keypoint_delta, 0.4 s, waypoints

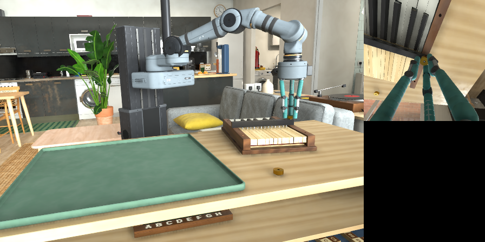R 407 210 1015, 1 100 0, 42 -1 91, 25. Base. Camera 303, -1 21 98, 100 4 0

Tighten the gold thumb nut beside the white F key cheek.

R501499499496500513502500488 B500500500
